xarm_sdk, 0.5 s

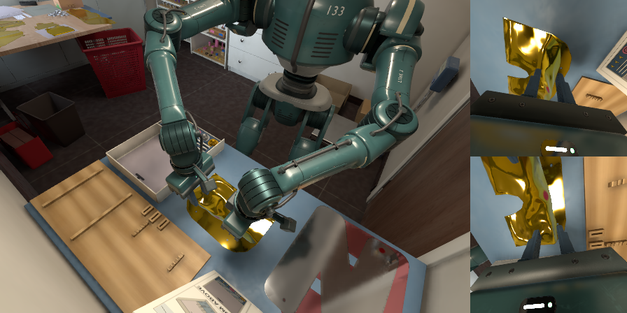R 550 -74 848, -7 15 -99, 98 -17 -9, 32. L 569 51 844, -12 -15 -98, 98 -17 -9, 30. Base. Camera 820 120 1371, -63 -25 -74, -45 89 8
right.set_servo_cartesian([550.4, -74.2, 848.0, -174.6, -7.9, 79.6])
right.set_gripper_position(249)
left.set_servo_cartesian([569.3, 51.4, 843.6, -174.7, 9.7, 81.0])
left.set_gripper_position(234)
base.move(0.0, 0.0, 0.0)

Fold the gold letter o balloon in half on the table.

right.set_servo_cartesian([522.1, -80.2, 863.4, -177.1, -7.7, 79.1])
right.set_gripper_position(758)
left.set_servo_cartesian([534.6, 63.7, 854.2, -176.3, 9.5, 80.8])
left.set_gripper_position(312)
